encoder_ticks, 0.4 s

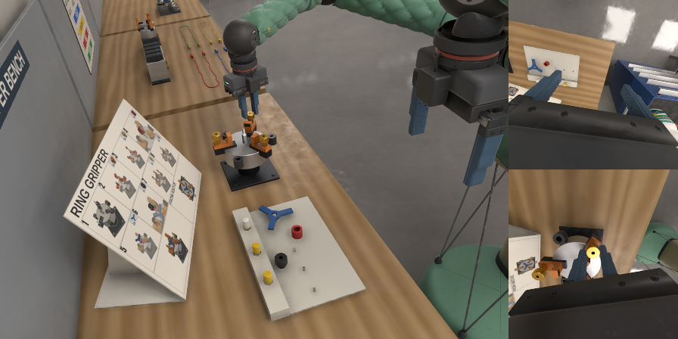R joints 109 51 -104 99 -78 89 117, 799 -294 154, 0 0 -100, -94 -34 0, 24. L joints 140 54 -115 109 121 -97 51, 655 301 376, 0 0 -100, 0 100 0, 110. Torso joints 551. Camera 964 657 686, -13 -78 -61, -97 24 -10
3291,2623,870,3179,1158,3063,3384,24,3637,2662,745,3284,3427,939,2623,110,551

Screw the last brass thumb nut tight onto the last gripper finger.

3291,2623,871,3178,1160,3063,3387,39,3637,2662,745,3284,3427,939,2623,110,551
